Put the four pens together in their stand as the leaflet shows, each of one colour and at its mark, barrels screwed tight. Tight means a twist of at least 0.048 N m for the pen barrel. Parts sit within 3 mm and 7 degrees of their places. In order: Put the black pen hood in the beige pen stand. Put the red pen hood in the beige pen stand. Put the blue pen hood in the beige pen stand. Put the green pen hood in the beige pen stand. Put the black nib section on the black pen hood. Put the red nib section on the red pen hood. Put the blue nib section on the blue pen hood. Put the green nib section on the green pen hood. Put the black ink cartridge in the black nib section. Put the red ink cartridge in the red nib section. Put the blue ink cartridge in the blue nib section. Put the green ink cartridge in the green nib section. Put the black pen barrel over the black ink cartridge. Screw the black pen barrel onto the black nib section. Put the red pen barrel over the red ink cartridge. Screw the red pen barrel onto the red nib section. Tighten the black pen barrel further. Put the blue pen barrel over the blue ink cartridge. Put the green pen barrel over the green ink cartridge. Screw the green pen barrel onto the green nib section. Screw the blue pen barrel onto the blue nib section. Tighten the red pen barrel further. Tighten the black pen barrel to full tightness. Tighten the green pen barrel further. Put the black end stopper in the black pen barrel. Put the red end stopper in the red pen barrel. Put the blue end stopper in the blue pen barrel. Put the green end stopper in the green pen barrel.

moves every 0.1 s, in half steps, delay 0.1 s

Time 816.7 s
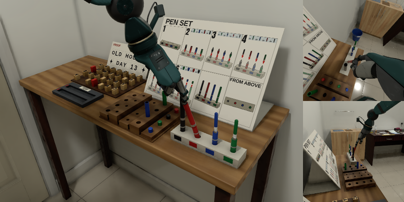C529 R506571398499583556558546433000t533578594i529603623m505540564e411471377

R510510526520554510500i495503500
R512508525520554510500i495504499
R511508523520556508500i496509497
R512508521520556508500i496510497
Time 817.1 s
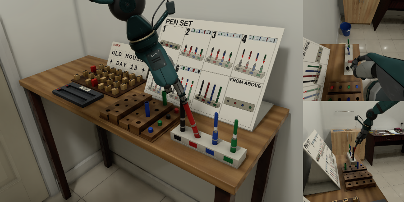C529 R510570400519575563529557424000t533578594i528601624m505540564e412472378

R511508519520556508500i496511496
R515506517520556508500i496512496
R516506514520556508500i496513495
R515506513519556506500i496513495
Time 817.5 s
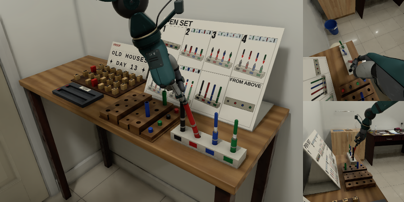C529 R514568401541567562499568427000t533578594i528603624m505540564e413473379

R515508508519556506500i496514495
R513508505519558506500i497513496
R513508500521558506500i497513495
R515510499520556504500i498516493
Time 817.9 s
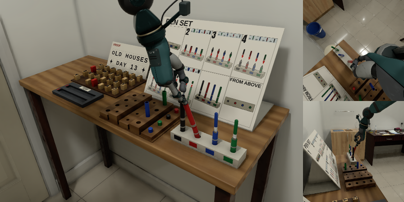C529 R519567400560562551472576441000t533578594i527603624m505540564e414474380

R514510497518556505500i499518492
R513510496518556505500
R509510496515548504500i500516493
R504512500510528502500i501517493
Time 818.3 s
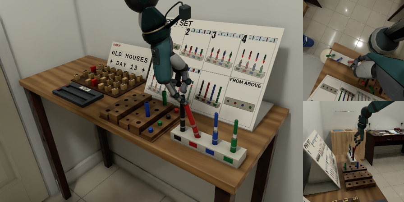C529 R523566397575558532452581465000t533578594i525604623m505540564e416476380

R500512504i501518492
Ri502519492
Ri503519491
Ri503520491
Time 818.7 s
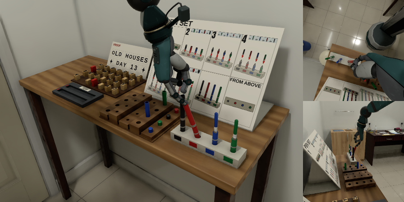C529 R523565396576558528449581471000t533578594i526606623m505540564e417476380

Ri504520490
Ri504520490
hold
R504514505501502502500i503519490
